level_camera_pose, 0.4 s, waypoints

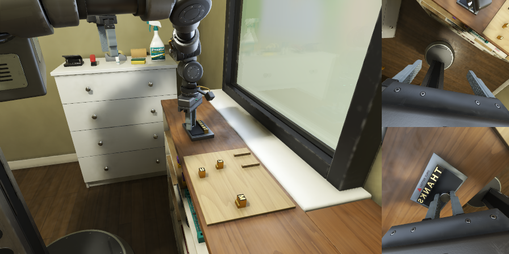R -5 387 781, 1 100 0, -43 0 -90, 23. L -248 101 721, 0 100 0, 50 0 -87, 110. Camera 424, -1 45 89, 100 2 0
R499597445501600500457500410023 L438525430500600500550500413110

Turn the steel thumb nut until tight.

R499597445501600500447500415014
